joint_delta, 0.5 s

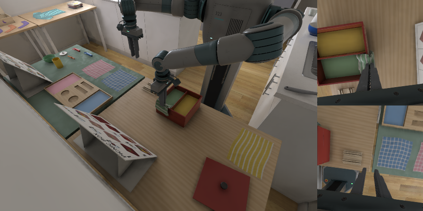R joints 85 77 -75 128 -84 99 -129, 433 -417 229, 0 0 -100, -1 -100 0, 25. L joints 101 0 -115 85 -76 67 -9, 580 -97 116, 0 0 -100, 100 0 0, 3. Torso joints 680. Base. Camera 1027 232 722, -52 -42 -75, -60 80 -3

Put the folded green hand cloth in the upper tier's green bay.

L503501497533490491532501 B500500500
